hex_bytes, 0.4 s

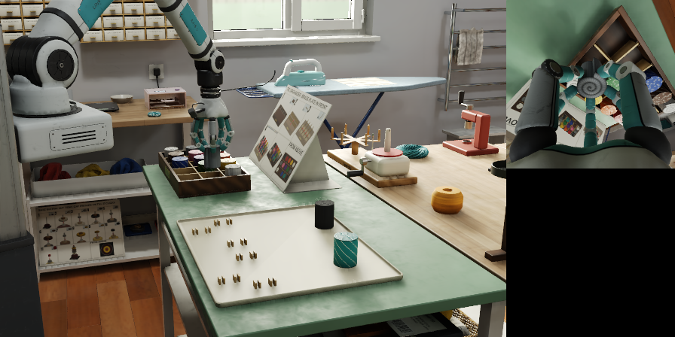R -127 452 1775, 0 100 -1, -13 1 99, 45, tips 0 -31 146, 29 -9 147, 18 24 146, -18 25 146, -29 -10 147. Base. Camera 1396, 0 28 96, 100 1 0

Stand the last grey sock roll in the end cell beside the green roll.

8298519B47F97FE7BFCE9800800800800800800800800800800800800800800800800800800
